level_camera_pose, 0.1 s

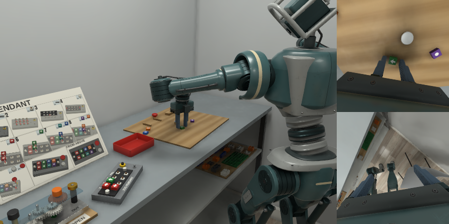R 662 344 1420, 0 100 0, 98 0 18, 110. L 67 521 1315, 0 100 0, 83 0 56, 35. Base. Camera 549, 0 33 95, 100 0 0
R665586605500600500598500518110 L517630579500600500583500556035 B500500500

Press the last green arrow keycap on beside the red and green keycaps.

hold
